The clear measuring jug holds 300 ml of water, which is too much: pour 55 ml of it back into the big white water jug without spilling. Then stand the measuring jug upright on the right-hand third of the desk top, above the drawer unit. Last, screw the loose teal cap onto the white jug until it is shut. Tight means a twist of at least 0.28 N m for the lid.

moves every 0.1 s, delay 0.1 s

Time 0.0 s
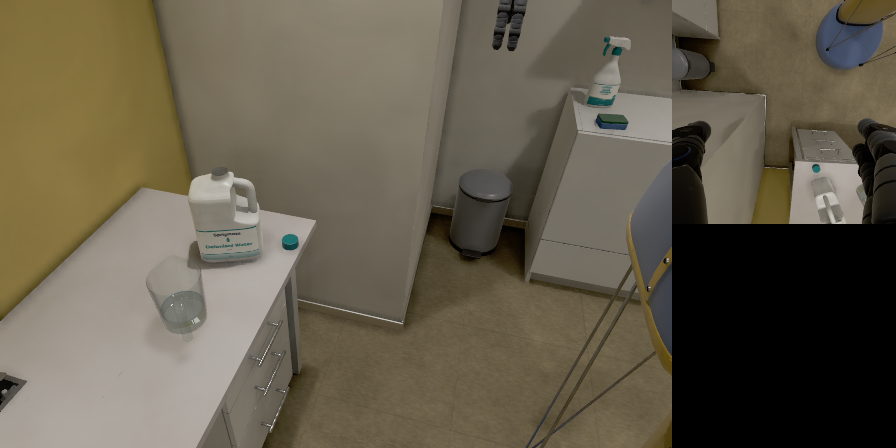C539 R593586529500600500470500405152t500408677i515590678m485590678e701480533

R501499498
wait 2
R500499499
R500501500499501501500
R499502500
R499503500499502502500
R498504500498502502500
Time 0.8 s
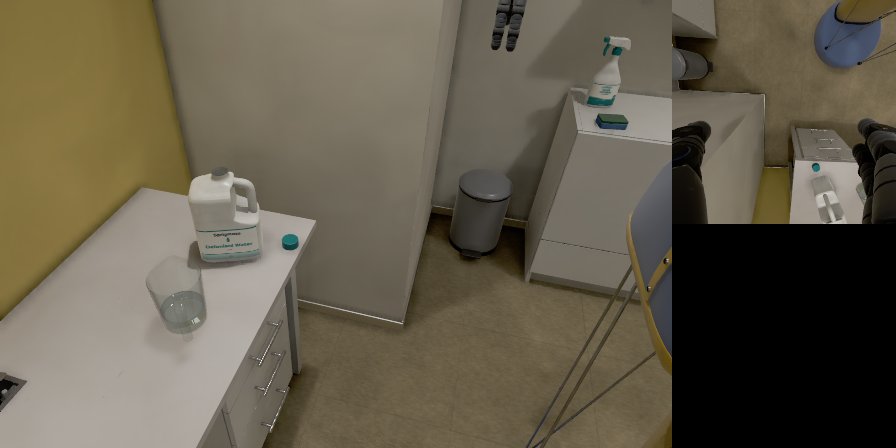C539 R593587530499600499469498405152t500408677i515590678m485590678e702482535

R498505501498502502500
R498506502498502502500
R497507501497503503500
R496509501497503503500
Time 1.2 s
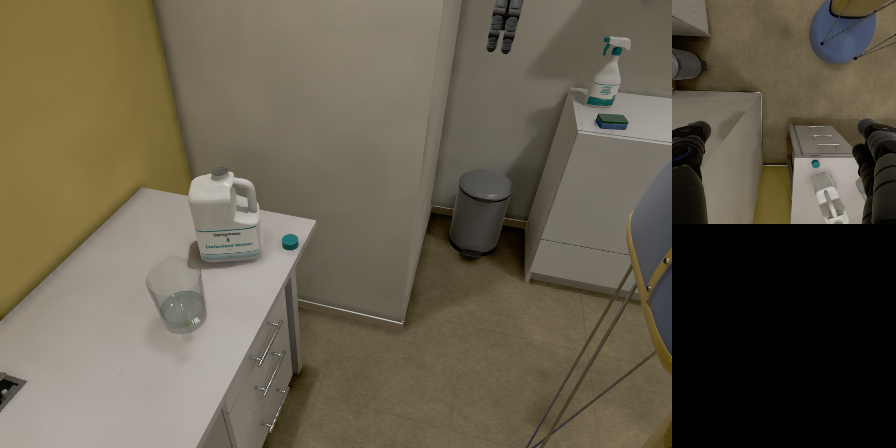C539 R592590531496600495466494406152t500408677i515590678m485590678e704488537

R496510502497503503500
R495511502497504503500
R493511501496504504500e507526511
R492512501496504504500e506528512
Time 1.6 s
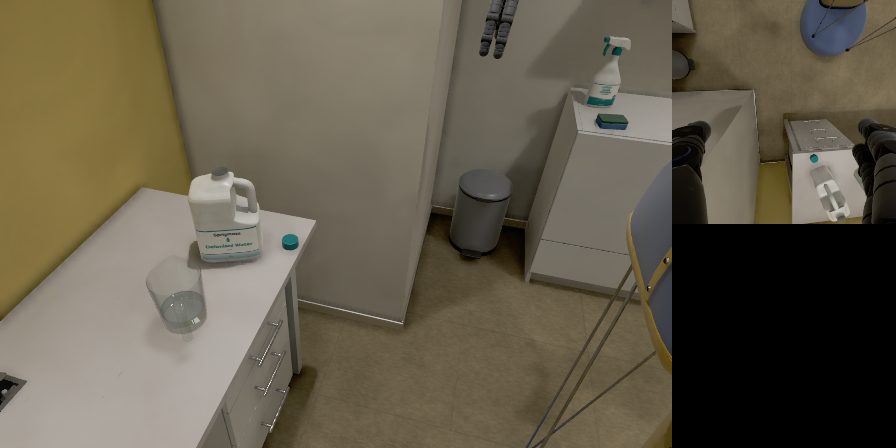C539 R589595533491599490461488409152t500408677i515590678m485590678e706496541

R492514501495504504500e505529512
R491515500495504504500e504528512
R489516499495504504500e503530512
R488517499495504504500e501530511
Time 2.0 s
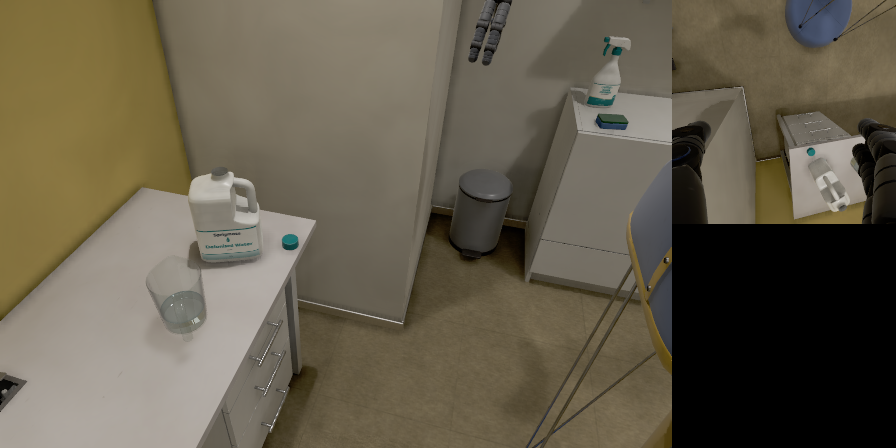C539 R585601533485597483457478412152t500408677i515590678m485590678e707508547

R486518498495504504500e500531511
R484518498494504504500e499532512
R483520496494504504500e497532512
R482521495494504503500e495532511
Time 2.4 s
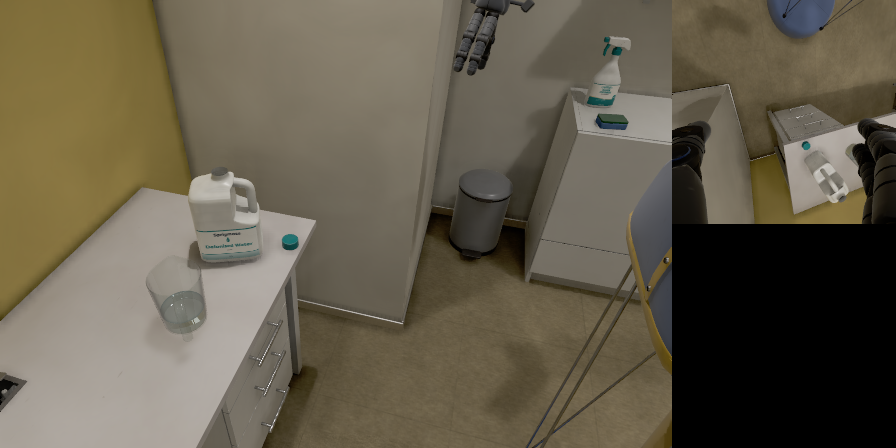C539 R579610533478595476453468417152t500408677i515590678m485590678e706522552

R480521493494504503500e493532511
R478521492494504503500e492533511
R476521491494504504500e490532510
R475522489493504503500e487532510
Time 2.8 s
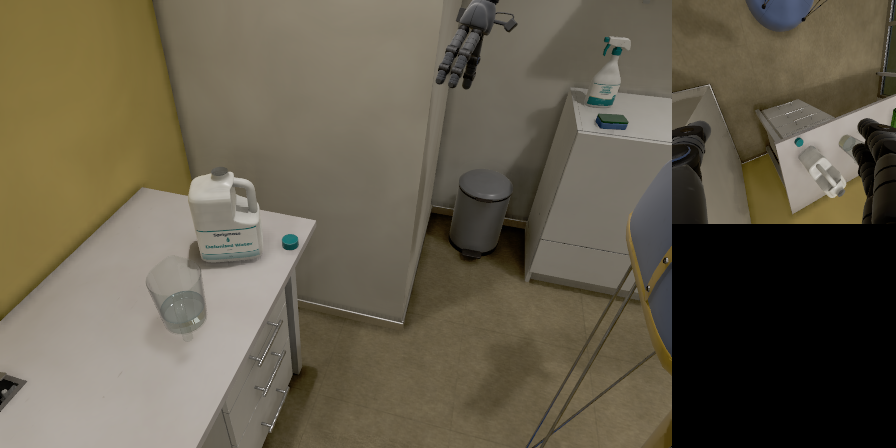C539 R569619531473591469450459424152t500408677i515590678m485590678e701537557

R473522487493503503500e485531510
R471522484494503503500e482531509
R469522483494503503500e479531508
R469521481494502502500
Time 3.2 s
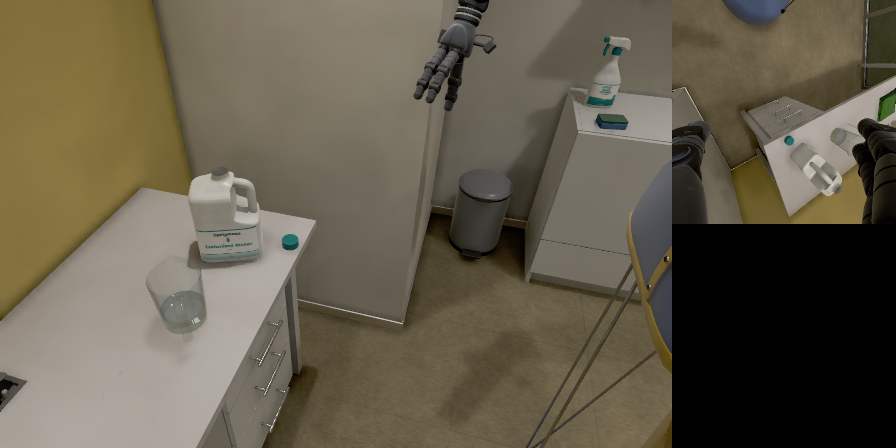C539 R557629525468586461449450430152t500408677i515590678m485590678e693552562

R467520479494502502500
R467520477494502501500
R465519475495502501500e470526506
R464519473495501501500e467524505
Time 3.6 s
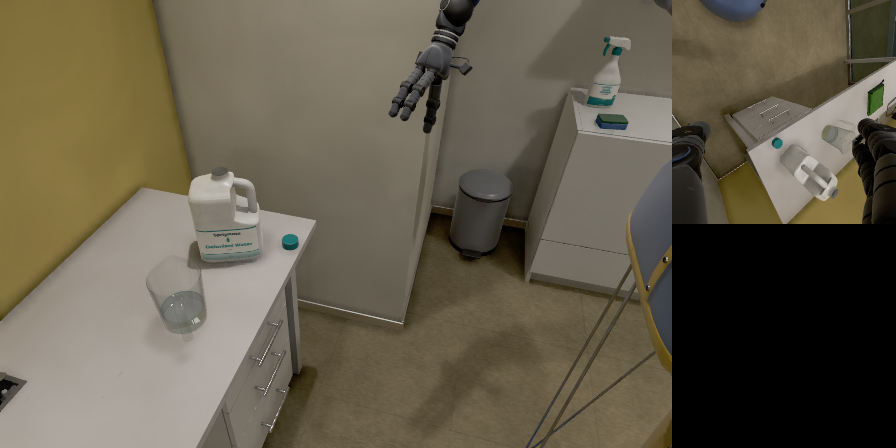C539 R543638517466582454448443437152t500408677i515590678m485590678e679564565

R463517471496501501500e465521504
R464517470496501501500e464520503
R464515469496500501500e462518502
R464514467497500500500e459516501
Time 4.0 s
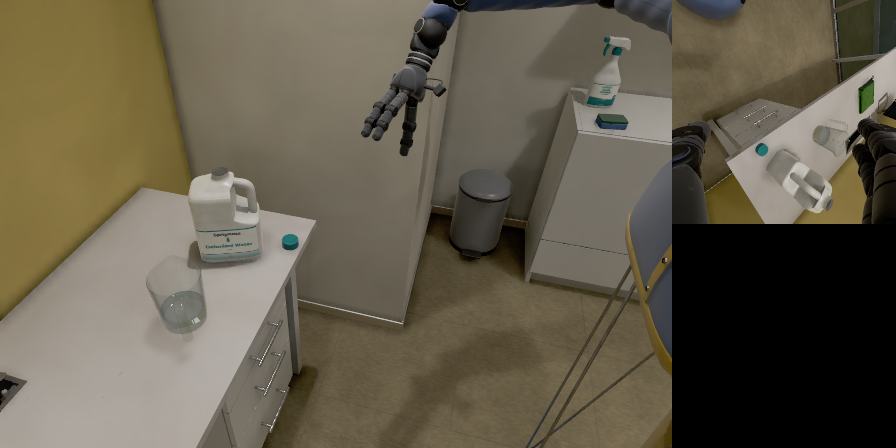C539 R527646505465578449448438441152t500408677i515590678m485590678e662573567

R464513467498500500500e459514499
R466512465498500500500e459510498
R466511464498500500500e457507497
R467510465499499500500e456506496
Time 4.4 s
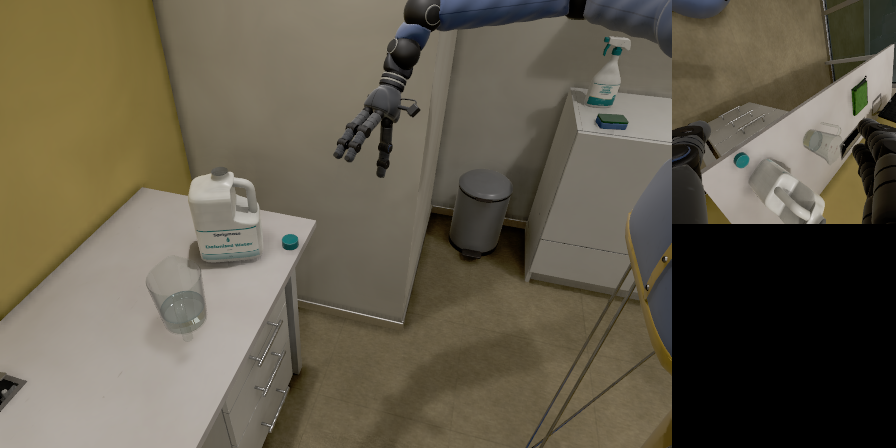C539 R511653491466577445447437443152t500408677i515590678m485590678e643578566

R468508466500499500500e456503495
R469509465501499499500e455500493
R470507465e456498492
R471506466502499500500e457495491
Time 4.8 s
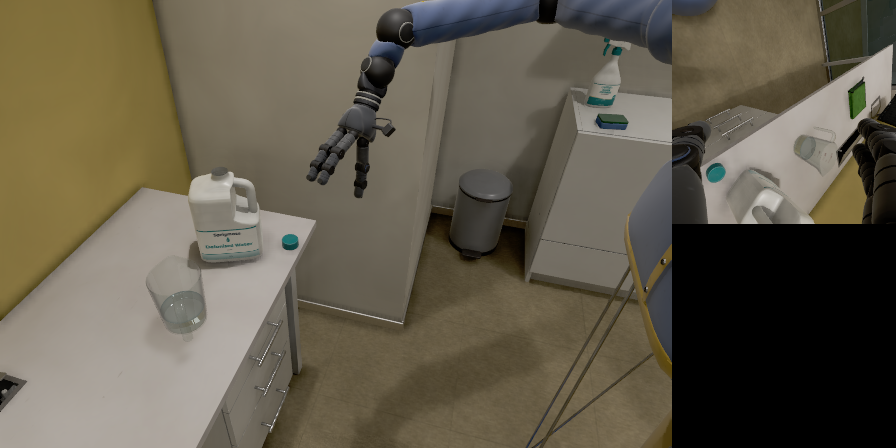C539 R497657477469577444448437443152t500408677i515590678m485590678e623578563

R473507468503499499500e457493490
R474505469503499499500e457490488
R475505471503499500500e459489487
R476504473504500500500e462487487
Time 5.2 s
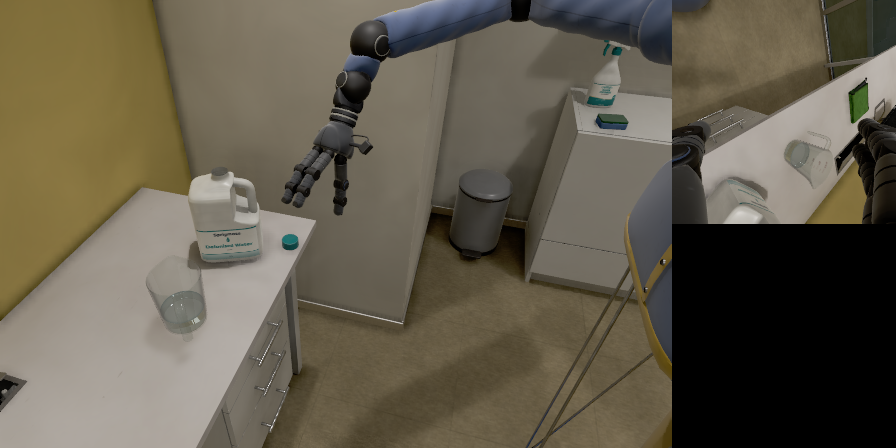C539 R485660464471579446448440440152t500408677i515590678m485590678e605574558

R477504474504500500500e462485486
R478503476505499500500e464484485
R479501478505499501500e464482484
R480502480505500501500e467481484
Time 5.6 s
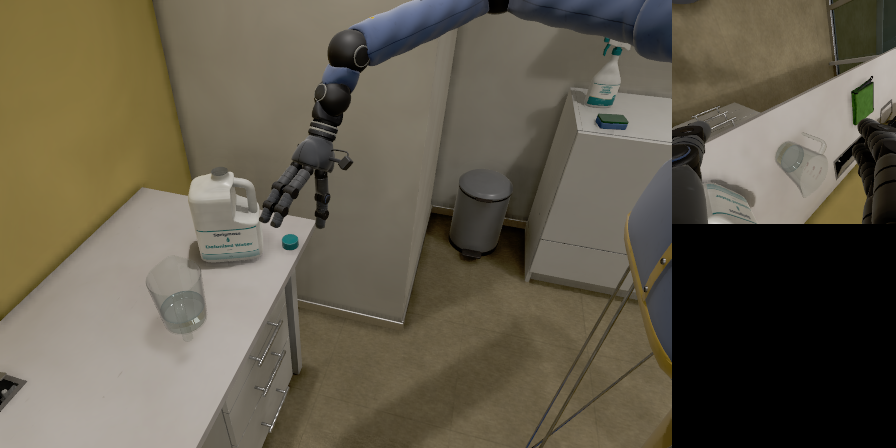C539 R475663454472582451448444436152t500408677i515590678m485590678e588567552

R481501483506500501500e468481483
R482500484506500501500e469480483
R483500486506500501500
R483500488506500501500
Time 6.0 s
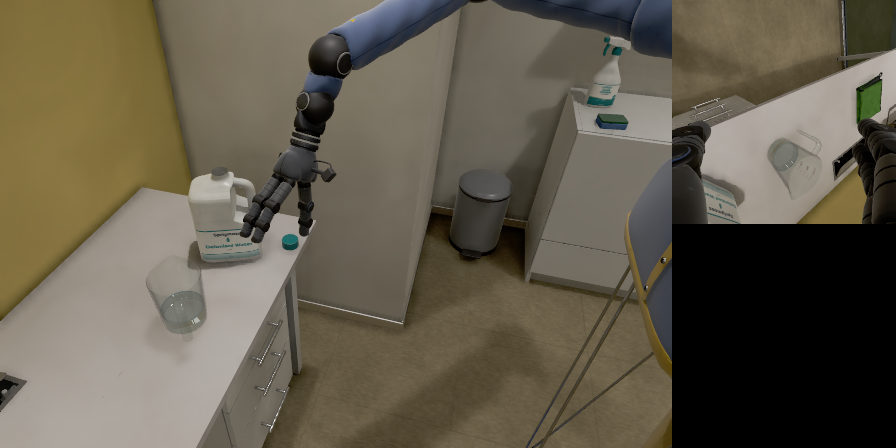C539 R467664447471586457449448431152t500408677i515590678m485590678e576559545

R483498490506500501500e474476481
R485498492506500501500e474468479
R485497493506500502500e478474481
R486497494506500502500e481481483
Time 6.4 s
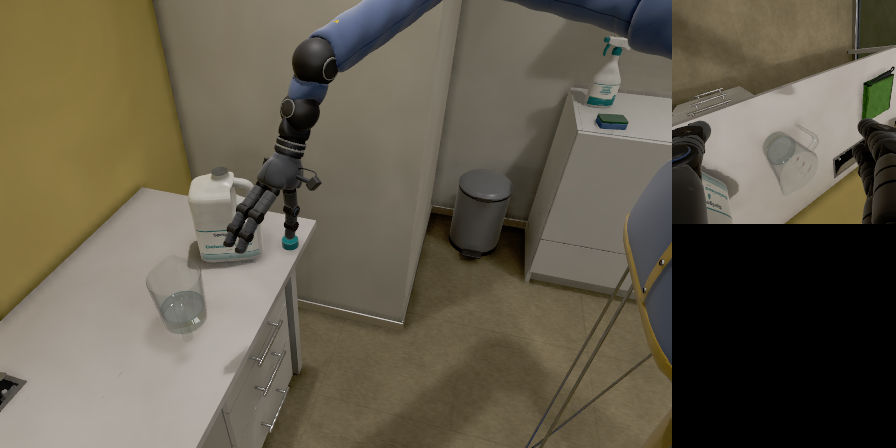C539 R459664444470589464450454427152t500408677i515590678m485590678e565548537

R486496496506501502500e482481483
R487497497506501502500e483483483
R488496498506500502500e485484484
R489495498505500502500e486484484
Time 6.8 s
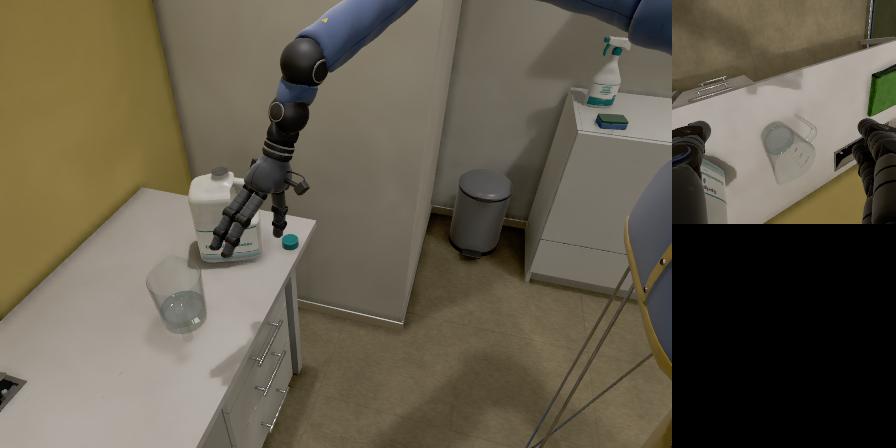C539 R453663443468590472450458424152t500408677i515590678m485590678e558540530

R489494499505501502500e488485485
R490495500504501502500e489487486
R491495500504501502500e490488487
R492495500504500501500e491489488
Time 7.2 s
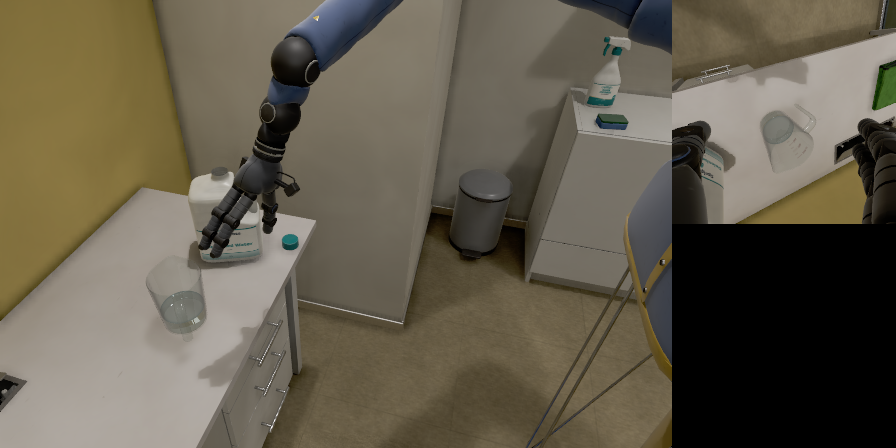C539 R448662444465591477451462422152t500408677i515590678m485590678e554533524

R492494500504500501500e492491489
R494495501503500501500e494493491
R495496500502501501500e495494492
R496496500502501501500e495496494
